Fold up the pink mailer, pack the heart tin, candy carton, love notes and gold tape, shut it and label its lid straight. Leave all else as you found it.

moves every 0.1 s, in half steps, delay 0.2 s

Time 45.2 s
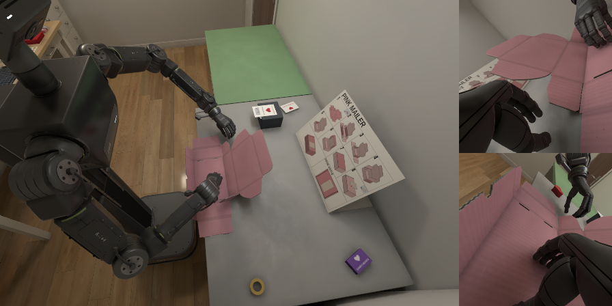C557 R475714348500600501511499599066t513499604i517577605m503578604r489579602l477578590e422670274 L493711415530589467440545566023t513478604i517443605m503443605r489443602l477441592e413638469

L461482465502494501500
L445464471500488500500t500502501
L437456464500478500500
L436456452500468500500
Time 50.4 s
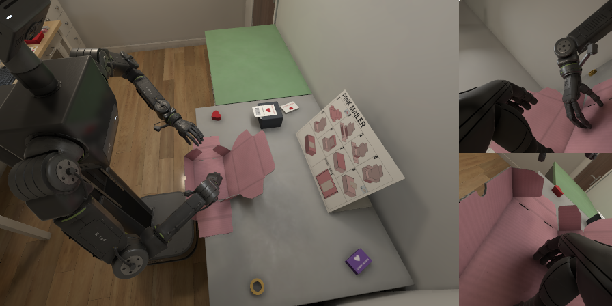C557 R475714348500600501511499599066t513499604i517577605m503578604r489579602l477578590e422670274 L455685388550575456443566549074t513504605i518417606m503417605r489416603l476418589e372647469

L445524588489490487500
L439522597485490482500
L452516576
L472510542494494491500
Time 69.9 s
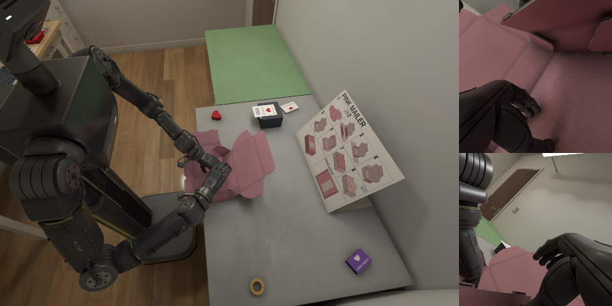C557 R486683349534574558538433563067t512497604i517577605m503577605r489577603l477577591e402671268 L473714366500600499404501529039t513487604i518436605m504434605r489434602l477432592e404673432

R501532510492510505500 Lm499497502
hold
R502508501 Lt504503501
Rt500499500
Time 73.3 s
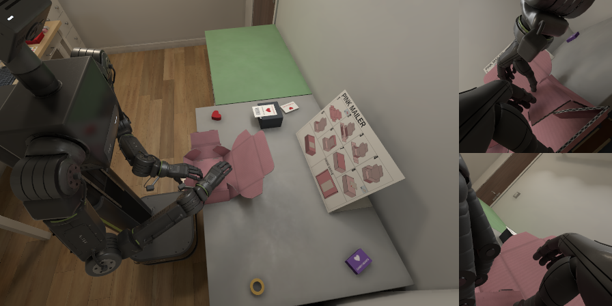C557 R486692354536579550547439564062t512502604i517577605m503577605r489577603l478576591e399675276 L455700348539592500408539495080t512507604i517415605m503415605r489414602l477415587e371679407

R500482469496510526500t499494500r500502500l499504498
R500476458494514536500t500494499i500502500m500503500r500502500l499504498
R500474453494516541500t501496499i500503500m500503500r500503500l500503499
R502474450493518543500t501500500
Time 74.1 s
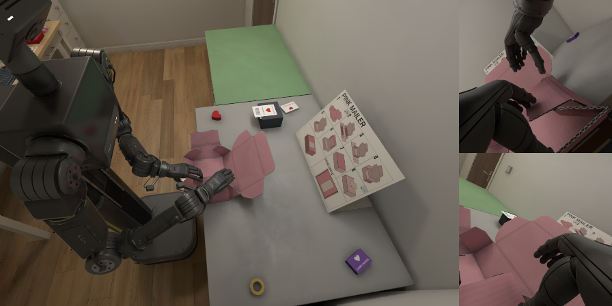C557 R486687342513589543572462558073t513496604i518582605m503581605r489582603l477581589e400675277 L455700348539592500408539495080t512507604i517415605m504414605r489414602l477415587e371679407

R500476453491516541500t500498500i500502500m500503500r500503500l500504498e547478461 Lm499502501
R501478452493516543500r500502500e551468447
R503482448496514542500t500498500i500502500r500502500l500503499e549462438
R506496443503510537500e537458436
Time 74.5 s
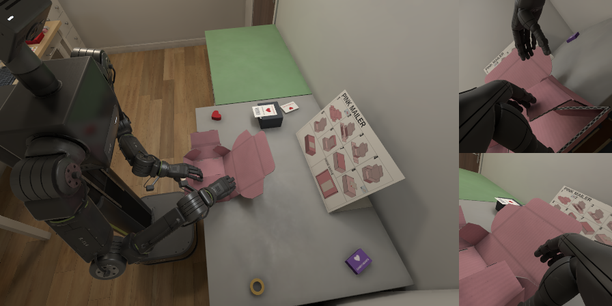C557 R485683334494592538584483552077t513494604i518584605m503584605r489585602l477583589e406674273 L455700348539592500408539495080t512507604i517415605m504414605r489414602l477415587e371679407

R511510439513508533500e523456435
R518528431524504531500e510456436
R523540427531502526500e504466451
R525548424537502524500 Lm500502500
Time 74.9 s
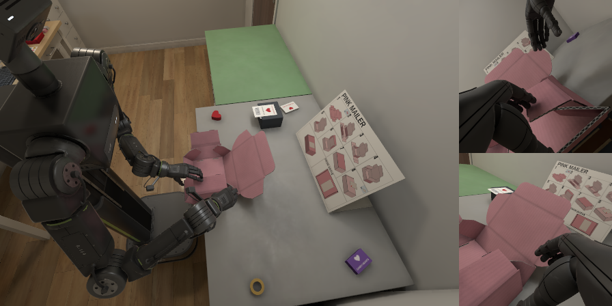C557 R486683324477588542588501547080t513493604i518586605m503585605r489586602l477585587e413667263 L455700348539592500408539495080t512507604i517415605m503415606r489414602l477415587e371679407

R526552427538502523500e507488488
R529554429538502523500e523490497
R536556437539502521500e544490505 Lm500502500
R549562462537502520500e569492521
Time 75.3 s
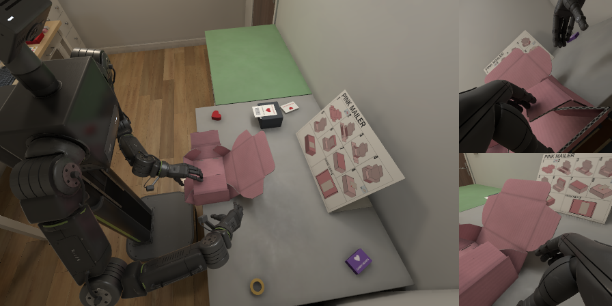C557 R491691312464572559588505547080t513493604i518586605m503585605r489586602l477585587e414663257 L455700348539592500408539495080t512507604i517415605m503415605r489414602l477415587e371679407

R560568490534502518500e594492542
R569570521529500518500e614486562 Lm500502500
R568564546524498514500m500501500r500501500l500501500e625478580
R549544562514494511500e601480577
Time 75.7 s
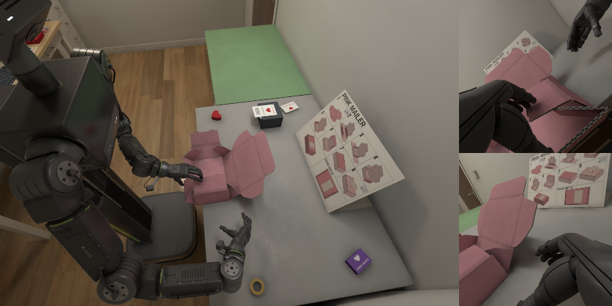C557 R499701306457553573587505548080t513493604i518586605m503585605r489586602l477585587e424661260 L455700348539592500408539495080t512507604i517415605m503414605r489414602l477415587e370679407

R524524573506490506500t500499500i500501500m500502500r500501500e565488563
R500510577502486501500
R488502577500484500500t500498500i500501500m500502500r500502500l499502499
R483500578498484499500i500501500
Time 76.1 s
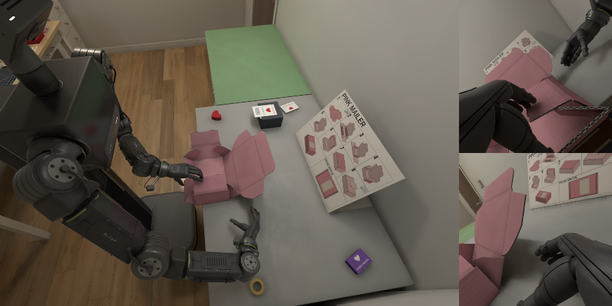C557 R507708317450542576585505553081t513492604i518587605m503586605r489587602l477585588e442658273 L455700348539592500408539495080t513507604i517415605m504415605r489414602l477415587e370679407

R484500577498484499500
R488500558
R493498531500494500500
Lm499502500
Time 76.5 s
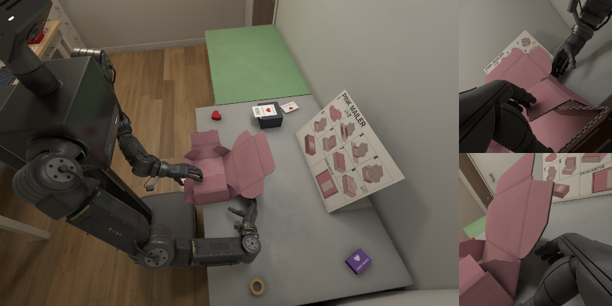C557 R504709330443543571580505560081t513491604i518587605m503588605r489589602l476587587e444660279 L455700348539592500408539495080t513507604i517415605m504415605r489414602l477415587e370679407

hold
hold
hold
hold
R496498502
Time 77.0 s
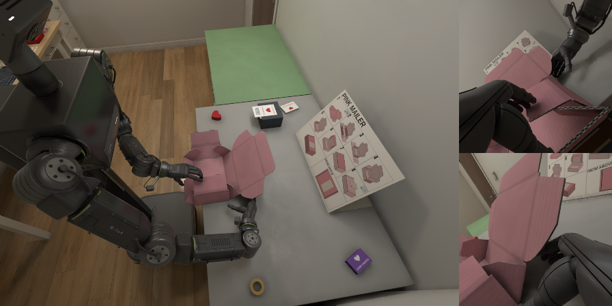C557 R504708332442542570579505562081t513491603i518587605m503588605r489589602l476587587e444660280 L455700348539592500408539495080t513507604i517415605m503415605r489414602l477415587e370679407

R495498504
Lm500502501
hold
hold
R487496502500506500500t500501501i500501500m500499500r500499500 L504504500t500498500i500502500m500503500r500502500l500501501
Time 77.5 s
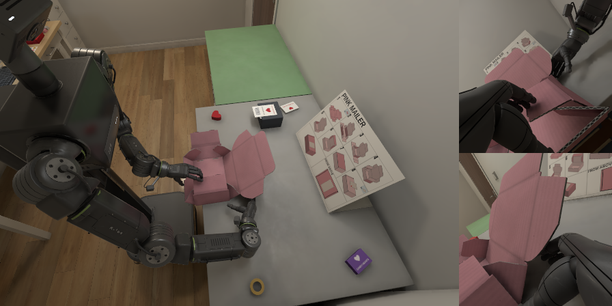C557 R503708332442542570579505562081t513491603i518587605m503588605r489589602l476587587e444660280 L455700348539592500408539495080t513507604i517415605m503415605r489414602l477415587e370679407

R475494503500512500500i500499500r500498500l500499500 L511508497500502500500t500493502m500502500r500504500l500503501
R464492506500516500500 L515510495500504500500t500481503i500508502m500505500r500505500l500503502
R459490506500516500500t500502501m500498500r500498500 L518510494500508500500t501469502i500513503m500508501
R458490507500516500500t500504501i500498501m500499500l500501500 L516508496500512500500t501468499i500514502m500509500
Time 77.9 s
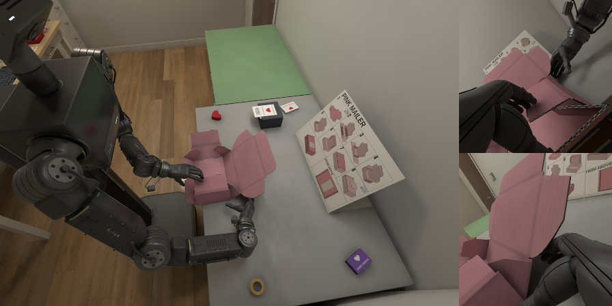C557 R501708332445543572581506559081t513491604i518586605m503587605r489587602l476585587e441662278 L456701348539592500408539495076t513504605i517417606m503415605r489417602l477418589e371679407

R458492507501516498500t500508502i500494502m500498500r500496500l500499500 L516506500498518499500t501476497i500511500m500508500r500501500l500501501
R457492505503514499500t500499500i500496501m500499500r500499500l500501499 L516502500498520499500t501483496i500509500m500505500r500502500l500502501
R454494503502512501500t500498500i500499500m501500500r500499500l500501500 L516500500499522497500t502480492i500520496m500517498r500506500l500505502
R452496502502508501500t500502500i501497501m500499500r500498500l500499501 L516498500499522497500t502486494i499516496r500511500l500510502
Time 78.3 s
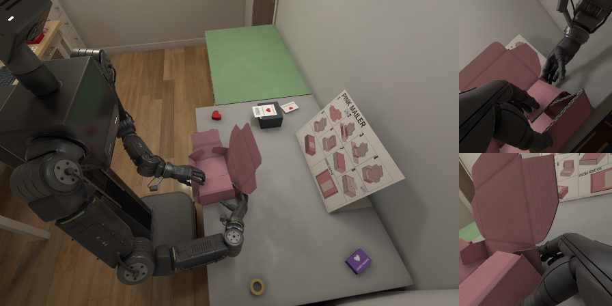C557 R495707333453543577586505550077t513497605i517588605m503585605r489584602l477583588e429665270 L459702347539592497408539502041t512480606i518428608m503424605r489419602l477419589e374679409

R454496503502506501500t500499500i501494502r500501500l500501500e457498471 L515498502499522497500t501493497i499509497m500510499r500515500l500514501
R465498504500504500500i501491503 L511498502t501500499i500500499m500501501r500514500l500513500
Ri501491503m500495501 Lt500503500i500496500m500498501
Ri501490503m501494501 L504500500t500502500i500495501m500498501
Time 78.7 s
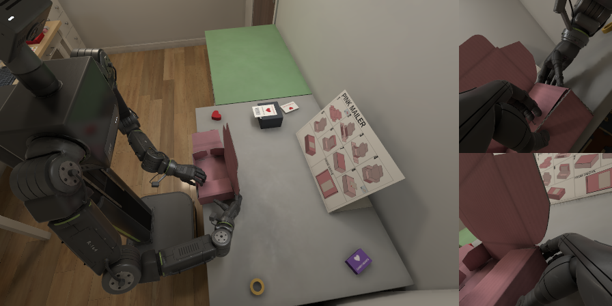C557 R489706333458543580589505545081t513496605i517590604m503588605r489585602l477584588e421666265 L461702346539592491409540514023t513477604i517442604m503439604r489433602l477433592e378680414

Ri501489503 Lt500501500i500496501m500498500
Ri500490502m501494500 Lt500501500
R495500501 Li500498500m500498500
Lt500499500
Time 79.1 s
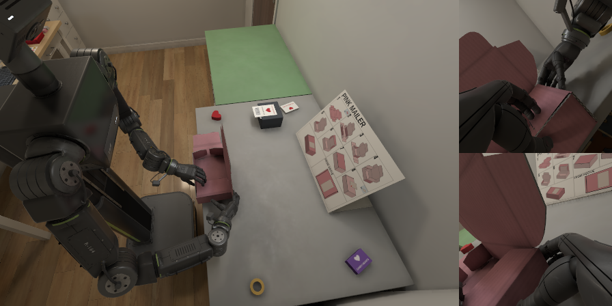C557 R488706333458543580590505544079t513494605i518586605m503585605r489586602l477585587e418666264 L462702346539592491410540515035t513484604i517437605m503437605r489439602l477437591e379679415

Lt500499500i500498500
Lt500499500
Rm500499501 L502502501499500502500t500499500
R501502505 L511506504502500513500t500502500i500497500m500496500r500496501l500498501
R507502511r500499500l500499500 L521510508505500526500t500501500i500498500m500497500r500495500l500495501
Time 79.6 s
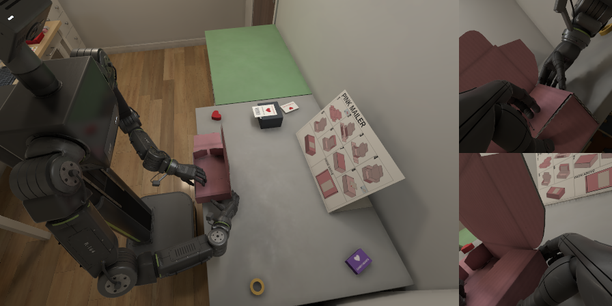C557 R487706333458543580590505544076t513494605i518583606m504583605r489585602l477585587e418666263 L462702346539592491410540515039t513487604i517434605m503435605r489439602l477437591e379679415

R511502513500500500500 L523512509505500538500t499507500i500493500m500492501r500488500l500488500
R513500513i501496501m500501500 L521514508502502543500t499501500i500498500m500497500r500493500l501494500
Ri501498500m500502499l500499501 L516514505496506545500t499505500i501492500m500493500r500491500l501494499e555500491
L511514502494508545500t499501500i501496500m500498500r500497500e552498494
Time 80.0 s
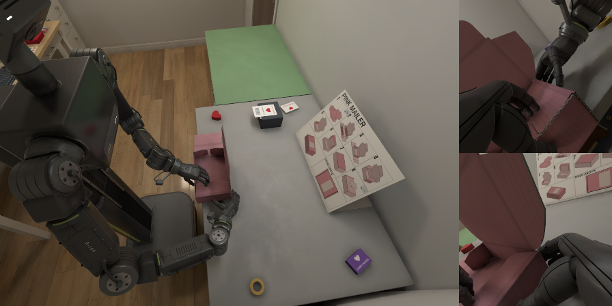C557 R488706334458542580590505544075t513494605i518581606m504582606r489585602l477584588e420666265 L464703347528596492405529515048t514492604i517431605m503431605r489433602l476431592e384680413

Ri500501500 L505512499490512543500t498507500i501490500m500493500r500493500l500494498e550496498
R499498502i500502500l500501500 L505512496487516541500t499503500i500494500m500498500r500498500l500497499e548494501
Ri499503500 L504510493485518540500t499505500i500491499m500495500r500495500l500495498e556490513
Rt500501500i499503499 L503510495484518537500t500502500l500497499e562486521
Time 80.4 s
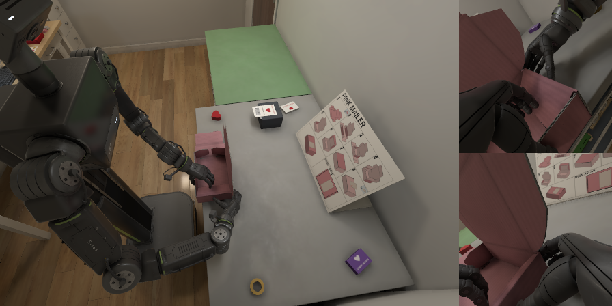C557 R490706335458542580590505544075t513494605i518580606m504584605r489585602l477583588e421666265 L466706347503599489402505519060t513497604i518424605m503426605r489425602l477424591e392679412

L502506497489512526500t501501500e549488520
L500502500493508515500i501497500l500499500
Rt501501500 Li502499500
Lt500498500
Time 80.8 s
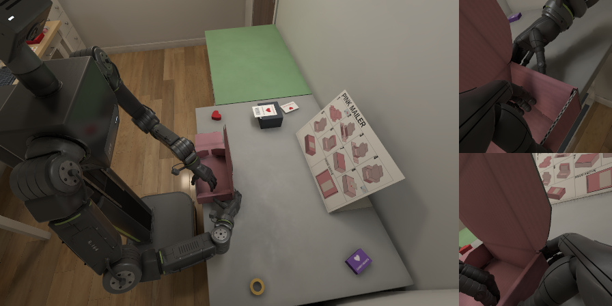C557 R490706335458542580590505544077t512494604i517583605m504584605r489585602l477583588e421666265 L466708346481596482405487528071t513502604i517417605m503421605r489420603l477420590e401678415

Li502501500
Lt499498500i502502500
R498500503500502496500t501500500i500502500m500502500r500501500l500502499 L498500499497496505500t499500501i502502501m500498500r500498500l500499499
R496502502500504488500 L500504496492486516500e517496499
R495504504501504482500t501499500i500502500m500503500r500503500l500503498 L501506491486478527500t498501501i501500501m500497500r500498500l499498499e525492501
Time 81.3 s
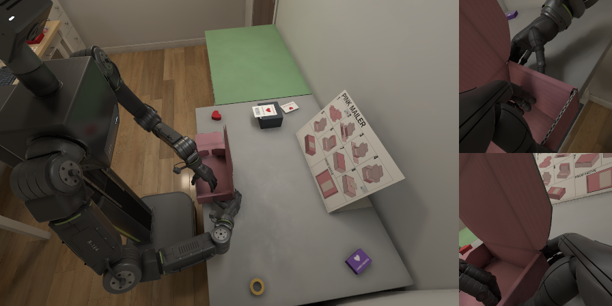C557 R490706335458542580590505544078t512494604i517584605m504584605r489585602l477583588e421666265 L466708346478596481406484530070t514501604i518417605m503421605r489420602l477419590e402677415

R493508503502506478500t501499500 L502508489485474533500t499500500e531490502
R493508503500506477500t501498500i500502500m500502501r500503500l500503499 L502510489484472535500t499501500i501499500m500498500r500498500l499496498e530490504
R493508503500506477500m500501500 L501510491484472535500t500499500i501498500e527490505
R495506504501506479500m500501500 L500508488485478528500t500499501i501497500m500498500r500498500l500496498e527490505
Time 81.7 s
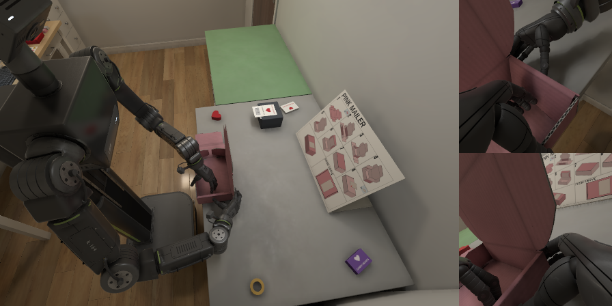C557 R490706335463545581590497543081t513491604i517587605m504587605r489587602l477584588e418667266 L466708344469591473406475521075t512506604i518418606m503418605r489418603l477420590e405676415

R493504508501508487500 L501506482491490515500t501498501e527490502
R494502510500510493500t501503501 L503506476496500507500t501499501i502495499r500498500e528490500
R493504512500510496500t501505501 L503506472497508501500i503493498e527490498
R492506514501510498500t502507502 L502506469497510501500i504491498m500499500r501496499l499497499e528490496
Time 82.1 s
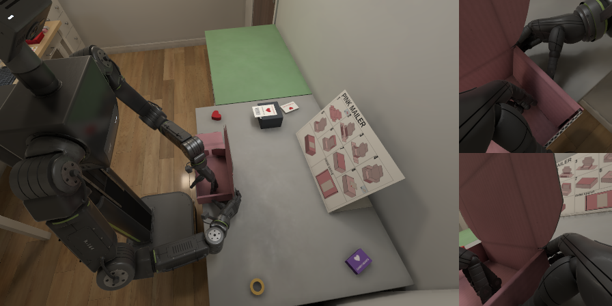C557 R489707335471549582591487540081t512487602i517587605m504588605r489589602l477587586e415669267 L466708343461583461408462511077t512508604i516419607m503416605r489417602l477418589e410675417

R491506515503510499500t504508503 L500506465496512500500i508488497r500498500e527490493
R490506517504510498500t505509503i502502499 L499506467496512500500t501496501i510486496e523492493
Rt506511504 Lt501495501i512485496m501500500r500501500
Rt507513504 Li513485496
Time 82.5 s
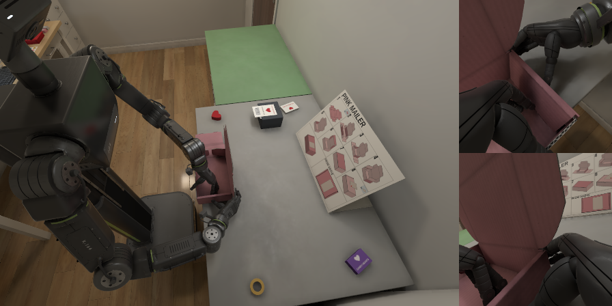C557 R489707336475550583592486536081t509485601i517588605m504588605r489589602l477587586e413669267 L467708340461584462408463513078t512509604i510422607m502414605r490413602l477416588e414673417

R492504514501506498500t508514504 Lt501494502i512488497
Li513488497
Rt509513504 L497504489i514488496
Lt500493502
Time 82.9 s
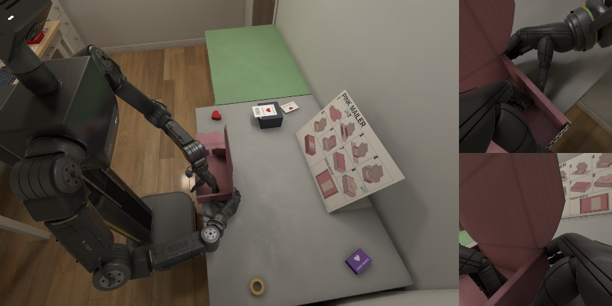C557 R489707336477550584593486534081t509485601i518588605m504588605r489589602l477587586e412670267 L467709338460584463408463515080t513508604i513417605m503414605r490414602l476415588e415672417

Rt510512504 Lt500495501i510494498m501501500r499503501l500501500
R493506515504508498500t510511503 L500504488t500489503i506501501m501503501r499506501l500504502e510496499
R492504516504510498500t511511503i501500500 L501504487t500482504i505506502m501505501e515492502
R491504518503512499500 L498504487t500484503i505504501e519492504
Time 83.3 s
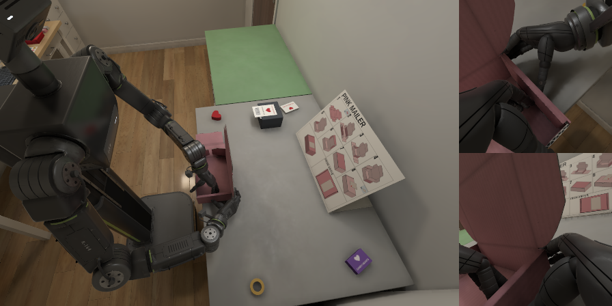C557 R489707336476550583593486535081t509486601i518588604m504588605r489589602l477587586e412669267 L467709338460584463408463515081t513509604i513417606m503414605r490414601l476416588e415672417

R490504520503512499500t511511503i500500499 L497504486t499488503i506502501m501502500e517492503
Rt512510503
Rt513509503 Lt500493502i507499501m501500500
Rt514509502
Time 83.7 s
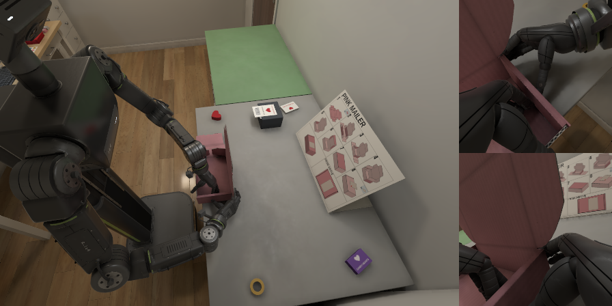C557 R489707336478550584594486532081t509486601i518588605m504588605r489589602l477587586e411670266 L467709337460584463408463515077t513508604i511419606m502417606r489419602l476419589e418671418

Rt515509502i500501499 Lt500487503i507501501m502501500
Lt500485503i507503501m502502500
Rt516508502
R496506519503502499500i500501499 L494504494t500490502i507501501m502501500
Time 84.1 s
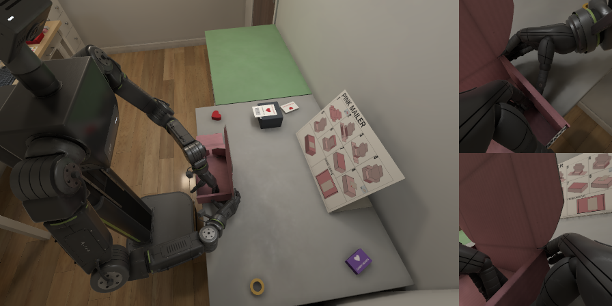C557 R489707336479550584594486532081t509486601i518588605m504588605r489589602l477587586e411670266 L467709337460584463408463515078t513508604i510419606m501417606r489419602l476419589e418671418

R500504516503490499500 L493504503t500494502i507500501m502500500e506494513
R501504510503480499500t515507502i500502499m500501500r501501500l500501500 L493502512t500497501i507499500m502499500e507492523
R504502505502472501500 L492500521t500498501i507498500
R503498499500474500500i500503498r500501500 L493500519t498496501i506499500
